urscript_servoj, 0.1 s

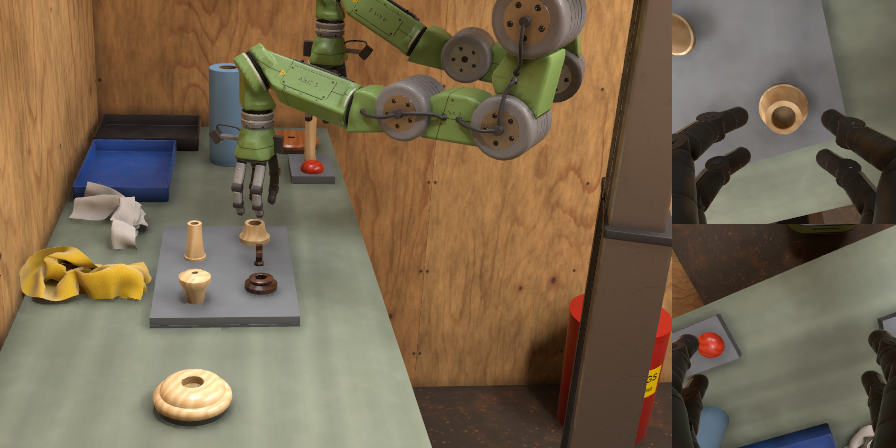R joints 4 -12 95 35 107 163 13, 504 -227 217, 0 0 -100, 0 100 0, 126, tips 18 -74 147, 18 74 147, -18 74 147, -18 -74 147. L joints -17 8 68 24 43 -123 150, 563 53 97, 0 0 -100, 0 -100 0, 56, tips 18 36 146, 18 -36 147, -18 -36 147, -18 36 147. Torso joints 762. Base. Camera 47 1624 735, 21 -90 -38, -97 -24 4
servoj([0.0687, -0.2126, 1.6570, 0.6132, 1.8614, 2.8449, 0.2219]) # right
rq_move(0) # right
set_thumb([0.018, -0.074, 0.147]) # right
set_index([0.018, 0.074, 0.147]) # right
set_middle([-0.018, 0.074, 0.147]) # right
set_ring([-0.018, -0.074, 0.147]) # right
servoj([-0.2919, 0.1391, 1.1826, 0.4123, 0.7463, -2.1517, 2.6094]) # left
rq_move(142) # left
set_thumb([0.018, 0.036, 0.146]) # left
set_index([0.018, -0.036, 0.147]) # left
set_middle([-0.018, -0.036, 0.147]) # left
set_ring([-0.018, 0.036, 0.147]) # left
set_torso([0.762])
set_base([0.000, 0.000, 0.0000])

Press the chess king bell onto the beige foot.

servoj([-0.2921, 0.1410, 1.1795, 0.4120, 0.7452, -2.1499, 2.6086]) # left
rq_move(141) # left
set_thumb([0.018, 0.036, 0.147]) # left
